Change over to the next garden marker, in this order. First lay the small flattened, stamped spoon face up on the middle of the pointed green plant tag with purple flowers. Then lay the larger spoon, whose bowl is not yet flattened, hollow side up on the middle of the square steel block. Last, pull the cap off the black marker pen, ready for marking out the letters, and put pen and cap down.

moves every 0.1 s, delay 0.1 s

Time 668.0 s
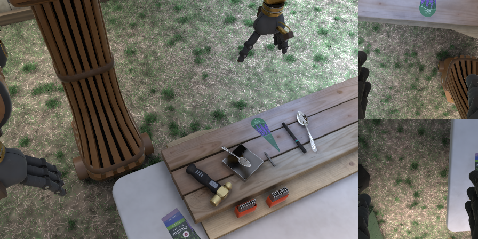C552 R418648318500600500591500542126t500425645i523574647m500574647r477574647e385618392 L564666451500600500409500458126t500576645i523426647m500426647r477426647e534619531

hold
Li500498499r500498499
Li500490495r500490495
Li500486493r500486493
Li500480489r500480489
Li500485491r500485491
Li500487491r500487491
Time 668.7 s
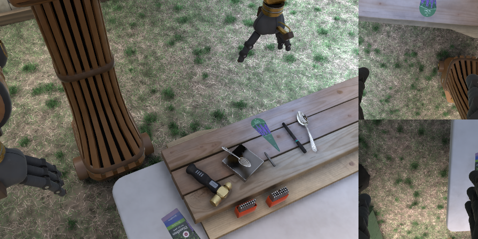C552 R418648318500600500591500542126t500425645i523574647m500574647r477574647e385618392 L564666451500600500409500458126t500576645i523407637m500426647r477407637e534619531

Li500490492r500490492
hold
Lt500499500m500501500
L501501495499498500500t500491500i500499499m500509500r500499499
L503502488498496499500t500488500m500512500
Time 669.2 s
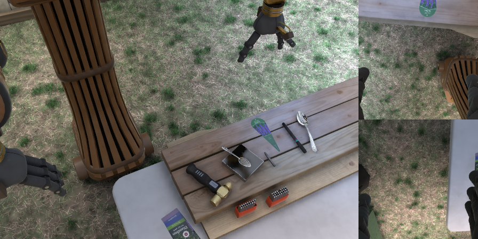C552 R418648318500600500591500542126t500425645i523574647m500574647r477574647e385618392 L564666450500600500410500457126t500574645i523397629m500428647r477397629e534620530

L503504479497493498500t500489500m500511500
L503505472497491498500t500491499m500511499
L501506464497489498500t500492500m500511500
L498505457497488498500t500493500m500511500
L493502454497489499500t500494500m500512500
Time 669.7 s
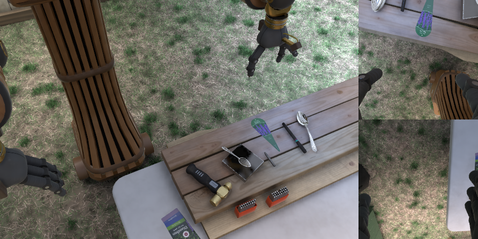C552 R419648318500600500591500542126t500425645i523574647m500574647r477574647e385618392 L565669433503600494419499442095t500559645i523398629m500447647r477398629e526633511

L488499453498490499500t500493499m500512496
R499499501 L484496454499492499500t500493499m500512492
L481493455499493499500t500492500m500513486
L480490457499494499500t500491499m500512487
L478488458500495500500t500491496m500511492
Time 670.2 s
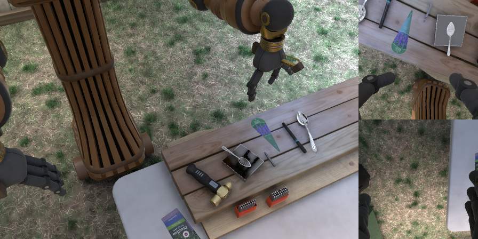C552 R418647318500600500591500542126t500425645i523574647m500574647r477574647e385618392 L557666408505600493429499430065t500550645i523398629m500467634r477398629e514638483

L477486461500496500500t500490492m500510496
L477485466500496499500t500491489m500511499
L480486472500497499500t500487487m500511500
L483487477t500489490m500505500
L487490484500499499500t500491494m500504500
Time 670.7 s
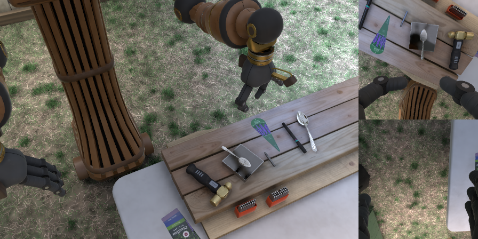C552 R418648318500600500591500542126t500425645i523574647m500574647r477574647e385618392 L546659390506600494433499426033t500532631i523398629m500481631r477398629e504634463

L491493490t500494498
L495496494t500495500
L498498498500500500500t500492501
Lt500494501
Lt500495500
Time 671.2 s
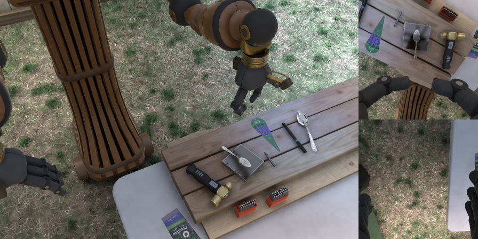C552 R418648318500600500591500542126t500425645i523574647m500574647r477574647e385618392 L543657387507600494433500425022t500523629i523398629m500483631r477398629e502633460

Lt500495500
R500501500 L500501500t500499499m500503499
R500505500e500505500 L500505500t500496498i500504504m500509496r500504504e500505499
R500511500e500512500 L500511500t500499499i500501500m500503499r500501500e500511499
R500516500e500517500 L500516500t500498500i500499499m500498501r500499499e500517499
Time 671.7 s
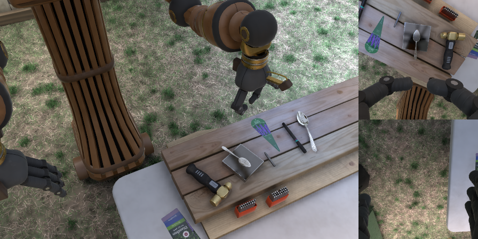C552 R418650318500600500591500542126t500425645i523574647m500574647r477574647e385621392 L543660387507600494433500425013t500519628i523400631m500489628r477400631e502636460

R500520500e500520500 L500520500i500498498r500498498e500520500
R500524500e500522501 L500525500e500522501
R500525501e499523501 L500525501e499522501
R500522501e500522501 L500522501e500521500
R500520501e500521500 L500520501e500520500
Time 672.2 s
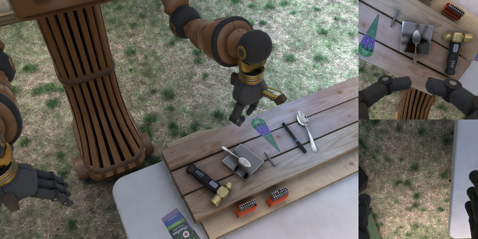C552 R419663318500600500591500542126t500425645i523574647m500574647r477574647e385633392 L543673387507600494433500425016t500518629i523398629m500484631r477398629e502647460

R500520500e500520500 L500520501e500520500
R500519500e500520500 L499519500e500519499
R499519500e500520500 L499519500e500520499
R499518500e500520500 L500518500e500520499
R500519501e500521500 L500519501e501520500
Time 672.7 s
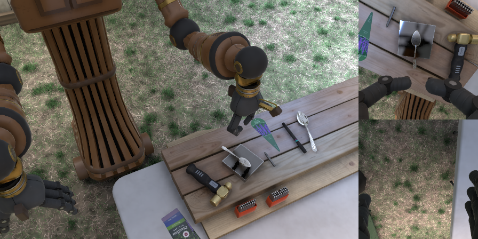C552 R418674318500600500591500542126t500425645i523574647m500574647r477574647e385644392 L543684387507600494433500425016t500518629i523398629m500484631r477398629e502658460

R500520501e500520500 L500520501e500520500
R500519501e500519500 L500519501e500519500
R500518500e500519500 L500519500e500519499
R500518500e500520500 L500519500e500519499
R500520500e500520500 L499519500e500520499
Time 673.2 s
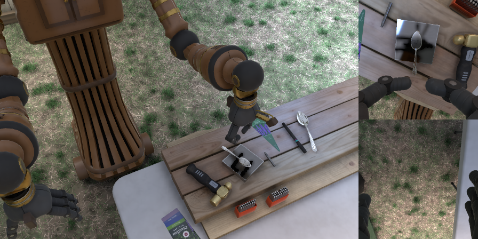C552 R418685318500600500591500542126t500425645i523574647m500574647r477574647e385655392 L543695387507600494433500425016t500518629i523398629m500484631r477398629e502669460

R500519500e500520500 L499519500e500520499
R500520500e500521500 L500520500e500520500
R500520500e500521500 L500520501e500520500
R500518501e500520500 L500517501e501519499
R499513501e500518499 L500513500e501517498
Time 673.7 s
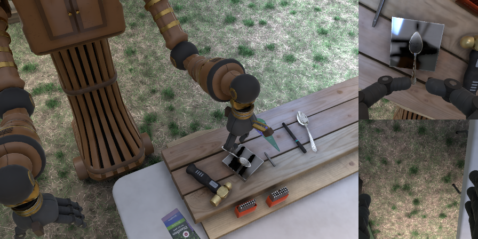C552 R419696318500600500591500542126t500425645i523574647m500574647r477574647e385666392 L543706387507600494433500425016t500518629i523398629m500484631r477398629e502680460

R499506500e500511499 L500507500e501511498
R500501500
hold
hold
hold
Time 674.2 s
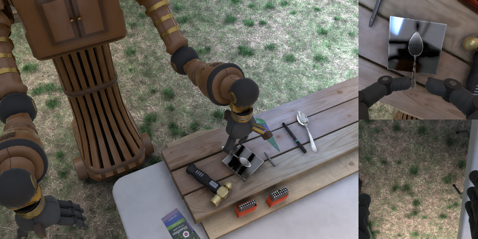C552 R418697318500600500591500542126t500425645i523574647m500574647r477574647e385668392 L543707387507600494433500425016t500518629i523398629m500484631r477398629e502683460

hold
L500507501
L501514503
L502520505501499500500
L502523505
L501523503
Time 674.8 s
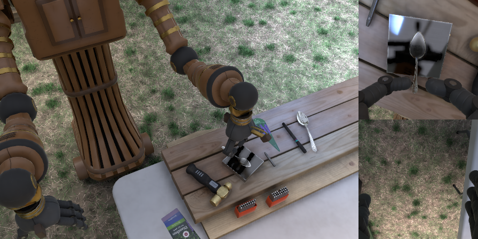C552 R419698318500600500591500542126t500425645i523574647m500574647r477574647e385668392 L544714388507600495434501425016t500518629i523398629m500484631r477398629e501686463

L500519501
L500514501
L500509500
hold
hold
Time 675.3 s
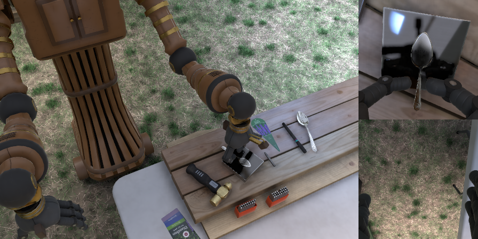C552 R419698318500600500591500542126t500425645i523574647m500574647r477574647e385669392 L544722389507600495434501425016t500518629i523398629m500484631r477398629e500687464

L500500501
hold
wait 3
L500501500
hold
L500501500
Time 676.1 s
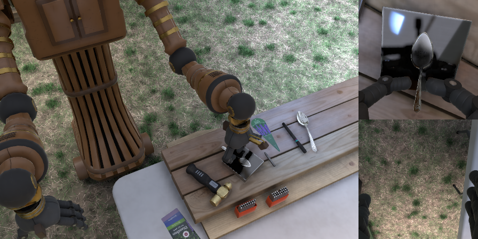C552 R419698318500600500591500542126t500425645i523574647m500574647r477574647e385669392 L544723389507600495434501425016t500518629i523398629m500484631r477398629e500688464

L500501500t500494500m500505500
hold
Lm500505500
Lt500496500m500505500
Lt500497500m500505500
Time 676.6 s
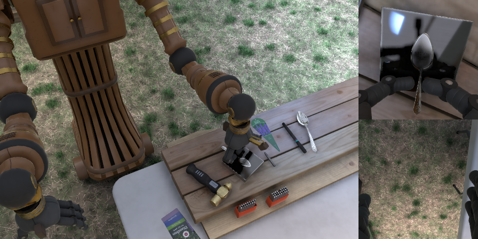C552 R419698318500600500591500542126t500425645i523574647m500574647r477574647e385669392 L544723389507600495434501425006t500513629i523398629m500489631r477398629e500688464

Lt500497500m500505500
Lt500496500m500505500
L499500500t500499500m500501500
L500501500t500499499i500502502m500503498r500502502
R500500500 Li500505504r500505504
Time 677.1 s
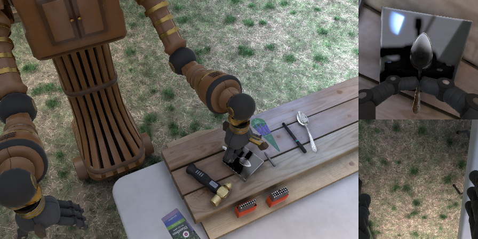C552 R418698318500600500591500542126t500425645i523574647m500574647r477574647e385669392 L544723389507600495434501425001t500511629i523398629m500492631r477398629e500688464

Li500506505r500506505
Li500506505r500506505
Li500505504r500505504
Li500505503r500505503
hold
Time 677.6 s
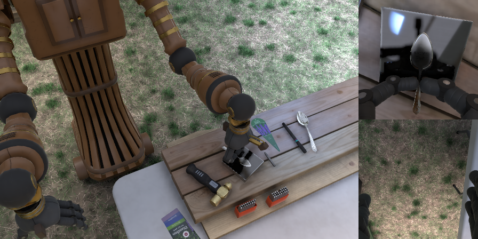C552 R418698318500600500591500542126t500425645i523574647m500574647r477574647e385669392 L544723389507600495434501425001t500511629i523407637m500493631r477407637e500688464

hold
L500496501
L500490501
L504482503500502500500
L510477508501504499500
L520480517502508498500
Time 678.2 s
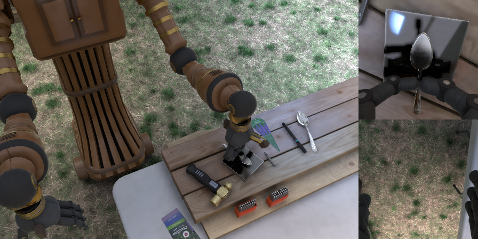C552 R419698318500600500591500542126t500425645i523574647m500574647r477574647e385669392 L545718390507600495432501426001t500511629i523408637m500493631r477408637e503686465

L530487526503512497500
L536495531504515496500
L538499533504516495500
L536501532503516495500
L534503530503514496500
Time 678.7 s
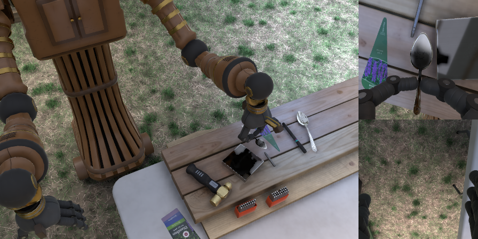C552 R419698318500600500591500542126t500425645i523574647m500574647r477574647e385668392 L563714405513599499417510446001t500511629i523408637m500493631r477408637e515685477

L528507524502510496500
L520512518501506497500
L511513510
L504510504500501500500
L500505501
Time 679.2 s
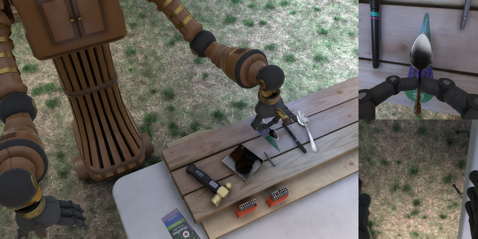C552 R419698318500600500591500542126t500425645i523574647m500574647r477574647e385668392 L574719415518598499411516458001t500511629i523408637m500493631r477408637e519685485

hold
L500500500
hold
L500500500
L500505501
L500510501
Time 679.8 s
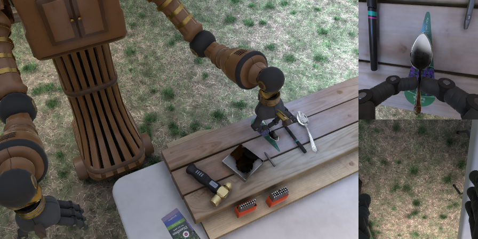C552 R419698318500600500591500542126t500425645i523574647m500574647r477574647e385669392 L574720415518598499410516458001t500511629i523408637m500493631r477408637e519685485

L499512501
L500511501
L500509501
L500506500i500500501r500500501
L500503500t500499500i500500501m500501500r500500501
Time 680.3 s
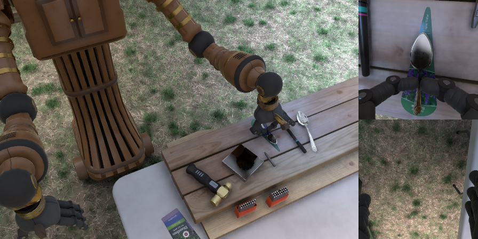C552 R419698318500600500591500542126t500425645i523574647m500574647r477574647e385669392 L574726416517598499410516458001t500511629i523408637m500493631r477408637e517687486

L499501500t500501500i500501500m500499500r500501500
Lt500503500i500501500m500498500r500501500
Lt500504500m500496500
Lt500507500i500495496m500491500r500495496
Lt500505500i500493495r500493495
